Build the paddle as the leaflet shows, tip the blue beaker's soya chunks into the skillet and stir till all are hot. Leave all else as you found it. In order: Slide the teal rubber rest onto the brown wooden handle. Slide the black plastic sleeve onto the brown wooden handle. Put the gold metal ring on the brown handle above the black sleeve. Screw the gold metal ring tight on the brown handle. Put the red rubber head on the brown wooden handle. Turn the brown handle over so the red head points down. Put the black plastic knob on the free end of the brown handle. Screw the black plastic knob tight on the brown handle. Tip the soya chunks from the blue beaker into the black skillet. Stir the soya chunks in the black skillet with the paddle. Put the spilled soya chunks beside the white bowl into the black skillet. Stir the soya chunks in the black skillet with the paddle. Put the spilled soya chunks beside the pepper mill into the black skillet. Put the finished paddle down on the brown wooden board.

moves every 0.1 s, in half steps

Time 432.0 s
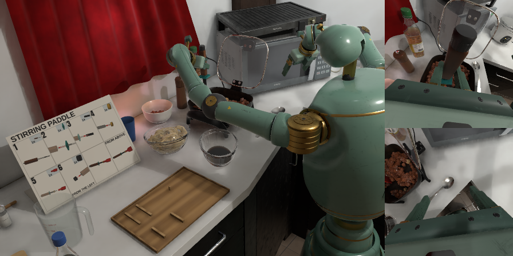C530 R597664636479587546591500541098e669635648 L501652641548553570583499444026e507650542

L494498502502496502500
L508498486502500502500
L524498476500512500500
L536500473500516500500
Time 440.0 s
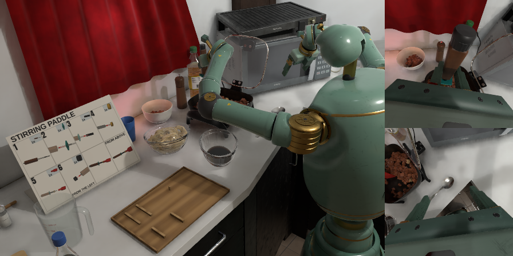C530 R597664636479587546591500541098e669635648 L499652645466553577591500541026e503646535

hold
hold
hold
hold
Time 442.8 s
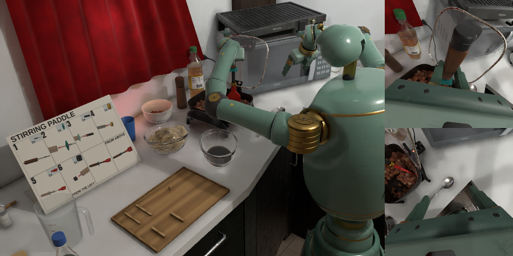C530 R597664636479587545591500541098e669635648 L534652656515552584598500482026e509650544

L506498492500538500500
L500498496500536500500
L486500504500524500500
L468498511500512502500
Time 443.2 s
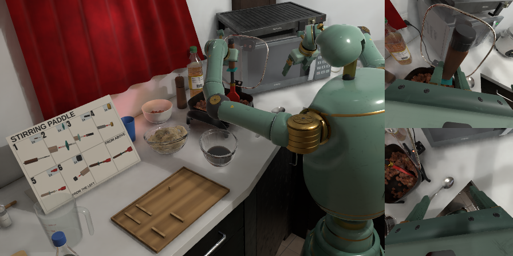C530 R597664636479587546591500541098e669635648 L533653655536552577591499458026e510653547

L462498515
L460500515
L460498517
L458500517500498502500
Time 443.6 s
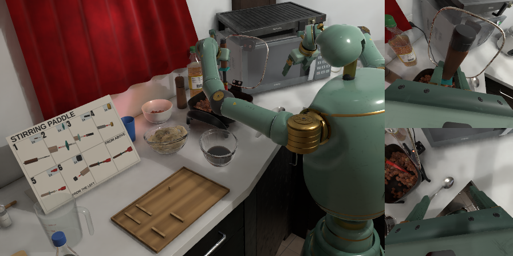C530 R597664636479587546591500541098e669635648 L524652659537553576590500456026e514651551

L460500517500492500500
L458500517500484502500
L454500517500476504500
L454500515500472504500
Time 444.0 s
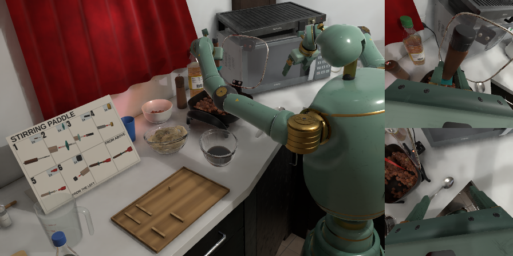C530 R597664636479587546591500541098e669635648 L515652663528553580595499468026e517648553

L456500503500474502500
L458500491500476502500
L460500479500476502500
L463500471500476502500
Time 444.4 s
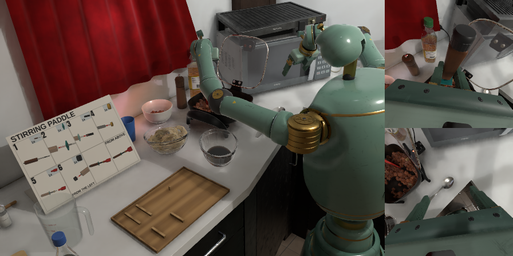C530 R597664636479587545591500541098e669635648 L507652662514552584599499484026e513649549

L469500465
L477500462e473500466
L487500460496512502500e480500472
L499500460496524502500e486504480
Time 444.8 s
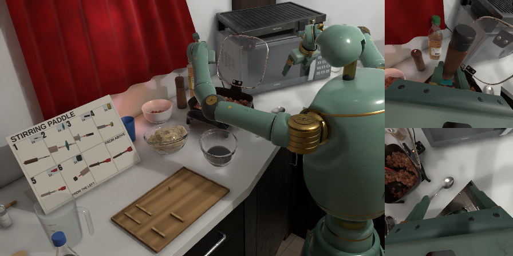C530 R597664636479587545591500541098e669635648 L502652653513552584599500484026e506651541

L519500470498522502500e490508486
L536500479498514500500e492504486
L544498487
L546498489
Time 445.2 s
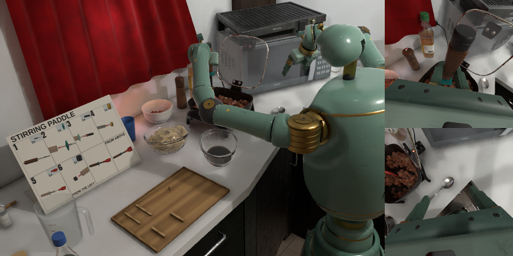C530 R597664636479587545591500541098e669635648 L509653649520553583597500476026e504652538

L546498489
L544498489
L544498489
L544498491
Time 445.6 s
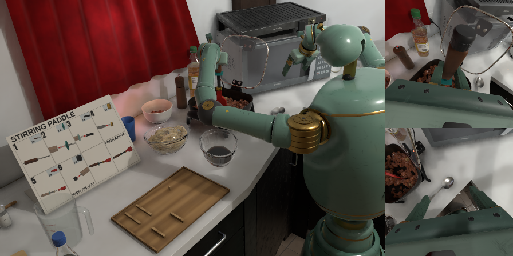C530 R597664636479587545591500541098e669635648 L518653647520553582597500476026e503652536

L544498491
L544498491
L544498489
L544498489500498498500
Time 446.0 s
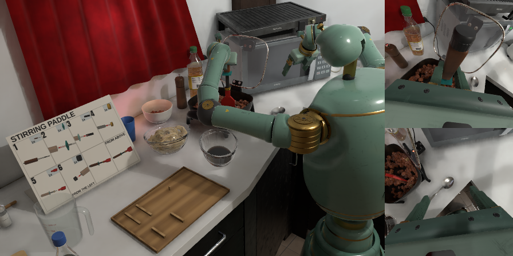C530 R597664636479587545591500541098e669635648 L526653646520553582597500476026e502652535

L540498491500488500500
L534498495500478500500
L524498498500470498500
L514498500500466498500
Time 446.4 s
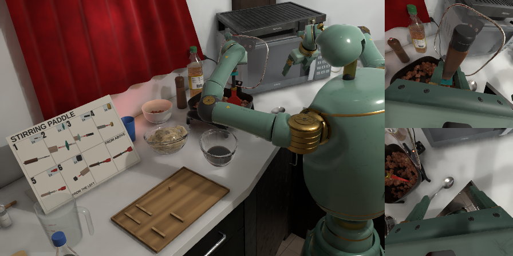C530 R597664636479587546591500541098e669635648 L533652644507553585600501491026e503648535

L508500502500464498500
L506500502498462498500
L506500504500462498500
L504500504500464498500
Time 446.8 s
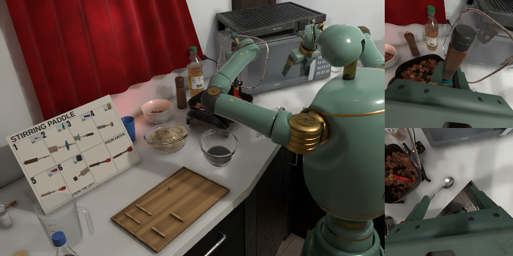C530 R597664636479587546591500541098e669635648 L534652645481553583598501522026e506643540

L502500502500462498500
L502500502500462498500
L504500504502462498500
L504500502502462498500
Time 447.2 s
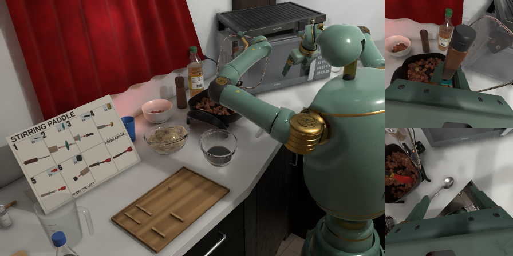C530 R597664636479587546591500541098e669635648 L534652645462553576589500545026e513637547

L502502502500462500500
L502502502500464500500
L502502502502478498500
L502502502502492498500
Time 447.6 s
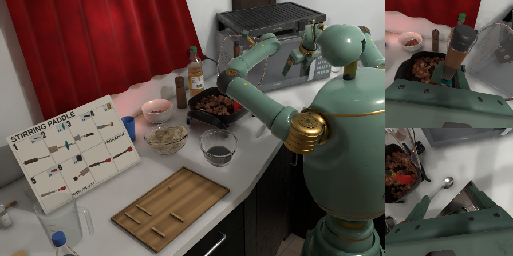C530 R597664636479587546591500541098e669635648 L535652646445553565576501565026e521633553

hold
hold
hold
hold
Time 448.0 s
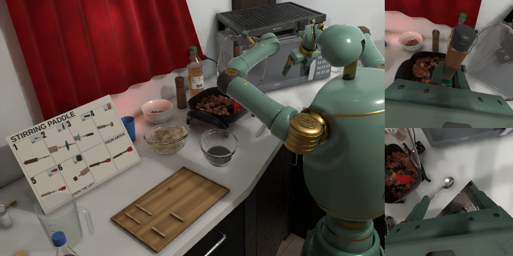C530 R597664636479587546591500541098e669635648 L535652646445553564576501565026e521633553

hold
hold
hold
hold
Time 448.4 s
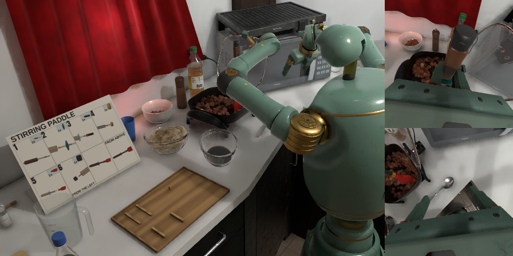C530 R597664636479587546591500541098e669635648 L535652646445553564576500565026e521633553

hold
hold
hold
hold
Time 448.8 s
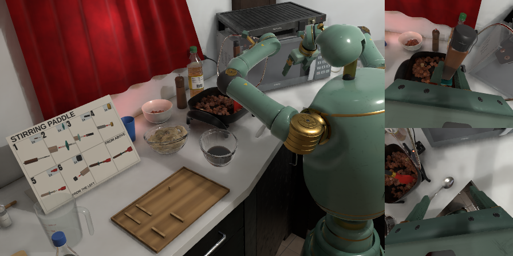C530 R597664636479587546591500541098e669635648 L535652646445553564576500565026e521633553

hold
hold
hold
hold
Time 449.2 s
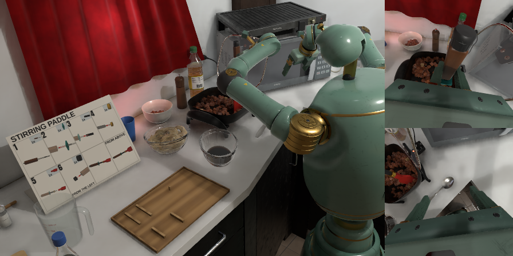C530 R597664636479587546591500541098e669635648 L535652646445553564576500565026e521633553

hold
hold
hold
hold
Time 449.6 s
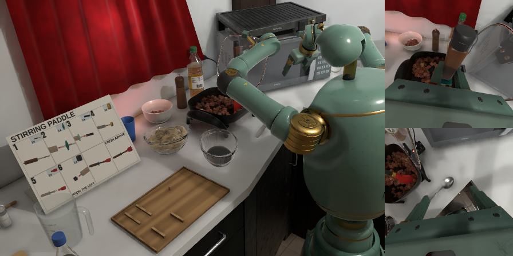C530 R597664636479587546591500541098e669635648 L535652646445553564576500565026e521633553

hold
hold
hold
L494500482502490502500
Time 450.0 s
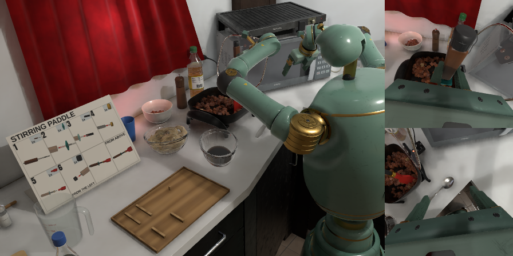C530 R597664636479587546591500541098e669635648 L535652645444553564576500565026e521633553

L485498466504482504500
L477498462
L471500465498494502500
L469500467e473494470
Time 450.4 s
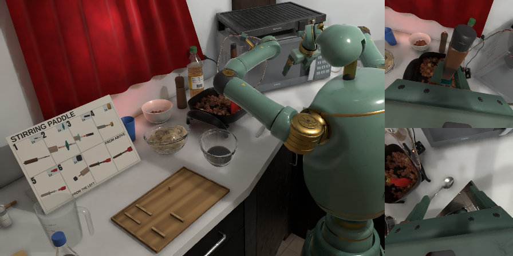C530 R597664636479587545591500541098e669635648 L530652638439551561570499571026e518632550

L469500467e475492468
L469500467498500502500
L467500469498502502500
L466500473498506500500
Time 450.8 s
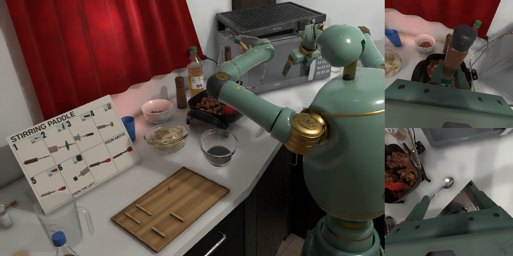C530 R597664636479587545591500541098e669635648 L524652632439550561571500571026e512631542

L466500477498512500500
L468500489498522502500
L470500503500532502500
L472498510500538502500
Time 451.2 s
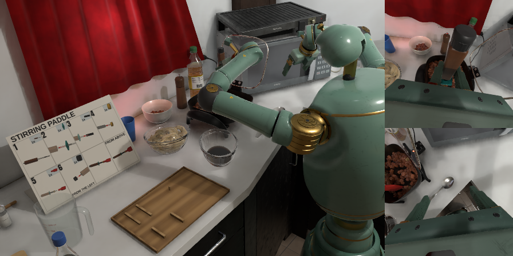C530 R597664636479587545591500541098e669635648 L516652630453552571583499556026e504637533

L474498514502538502500
L478498516502538502500
L480498516502538502500
L480498514502538502500
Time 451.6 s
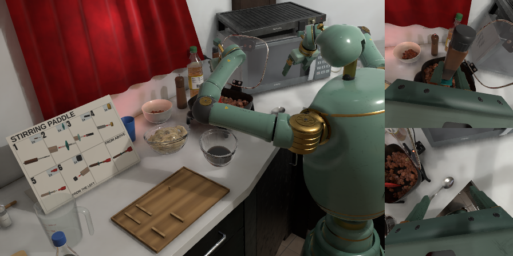C530 R597664636479587545591500541098e669635648 L512652633471551581594500533026e499644525

L480498512502538502500
L480498512502538502500
L478496512502538502500
L478496512502536500500
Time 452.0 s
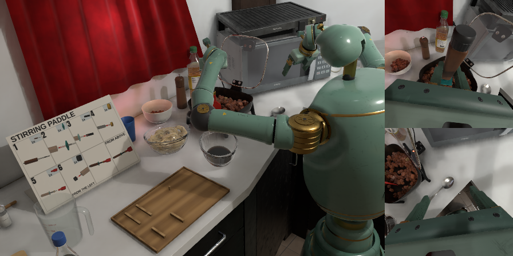C530 R597664636479587546591500541098e669635648 L508652636495551586600500506026e497649522

L480496512502536500500
L484496512502538500500
L484498512502538502500
L482498512502536502500
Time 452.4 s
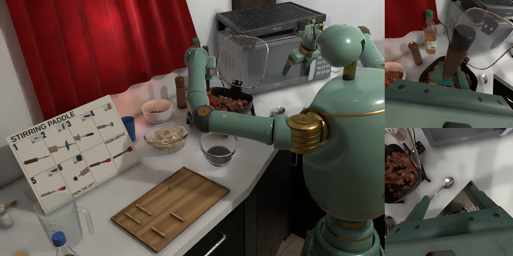C530 R597664636479587546591500541098e669635648 L504652639519551584597500478026e498652526

L484498512502536502500
L486498512502536502500
L492498508502534502500
L510498494502530502500
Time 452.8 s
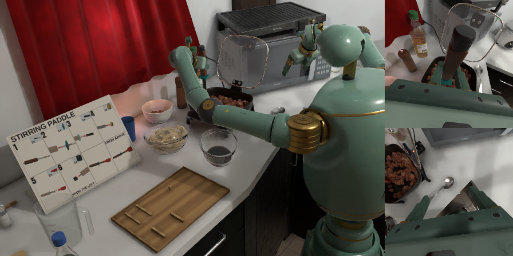C530 R597664636479587546591500541098e669635648 L501652641543550575586500450026e504652537

L526498482502526500500
L534498473500518500500
L538498473500512500500
L538498473
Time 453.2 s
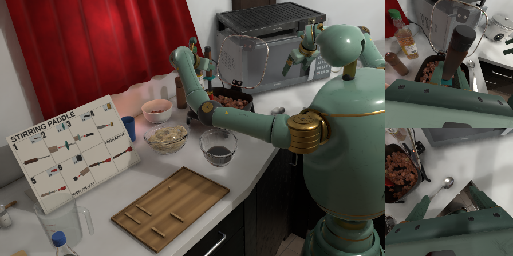C530 R597664636479587545591500541098e669635648 L508652636552550569580501440026e503653536

L535498471e479510464
L535498471
L536498473500496500500
L536498481498486500500
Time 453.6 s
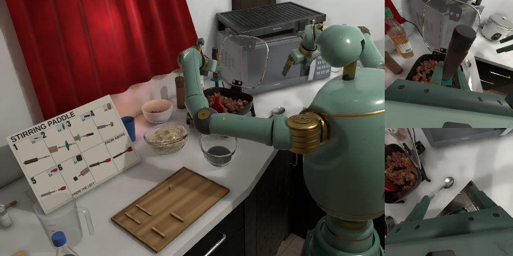C530 R597664636479587545591500541098e669635648 L516652630550550571581501442026e499656528

L536498487498476500500
L530498497500470500500
L524498504502466498500
L520498512500464498500
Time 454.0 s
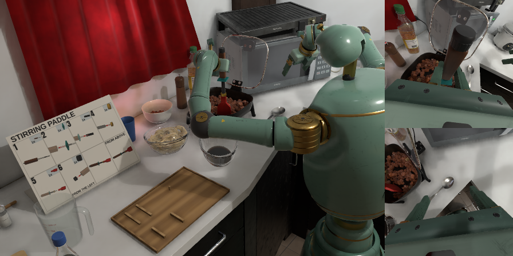C530 R597664636479587545591500541098e669635648 L521652630535550579591500459026e496655521

L518498516500462500500
L520498520500462500500
L522498522500464500500
L524498528502470498500
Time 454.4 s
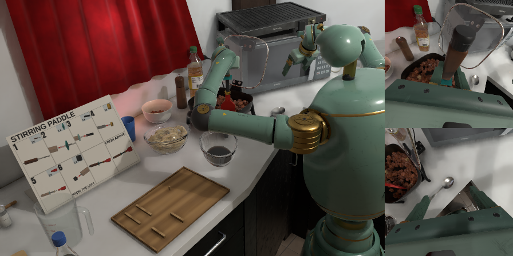C530 R597664636479587546591500541098e669635648 L526652635509551586599501489026e497649523

L527498532502478498500
L527498534
L525498536500502500500
L523498538502514500500
